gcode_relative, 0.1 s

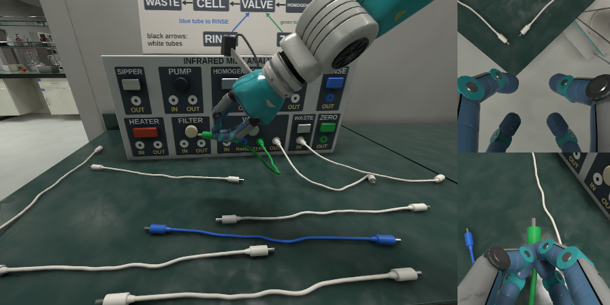R 498 -14 153, 33 66 -68, 42 -74 -52, 0, tips 0 -3 122, 6 0 124, 0 9 123, -9 0 123. L 330 299 339, 0 0 -100, 0 -100 0, 40, tips 0 27 123, 27 0 123, 0 -27 123, -27 0 123. Base. Head -5 26. Camera 168 -7 268, 90 -7 -44, -8 -100 0

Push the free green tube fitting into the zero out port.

T1 G91 G1 X2.9 Y-12.9 Z2.2 A-0.1 B0.0 C-3.1 S0.0
T2 G91 G1 X0.0 Y0.0 Z0.0 A0.0 B0.0 C0.0 S40.6
